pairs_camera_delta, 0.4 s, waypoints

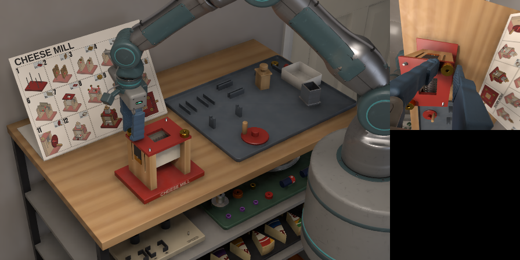R -172 -8 1720, -5 76 65, -48 -59 65, 35. Base. Camera 1165, 1 -81 -59

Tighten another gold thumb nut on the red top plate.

position x=-8 y=+4 z=-6 rotation rx=+0.4 ry=-29.3 rz=-21.2 | base forward=+0 left=+0 turn_left=+0.0
